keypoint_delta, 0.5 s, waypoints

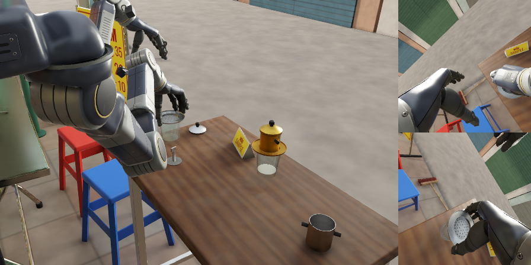R -97 526 1080, 10 99 -5, 48 0 88, 91, tips 15 -5 124, 21 100 125, 5 101 126, -12 94 122, -28 95 107. L -163 364 1173, 0 100 0, -84 0 -54, 96, tips 15 12 123, 21 -106 124, 4 -106 125, -13 -107 122, -28 -104 102. Base. Camera 1437, 0 48 88, 100 0 0

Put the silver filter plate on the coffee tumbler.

R500500500498500494503500503t500492499i500509499m500505500r500512500l500506497 L500500500 B500500500
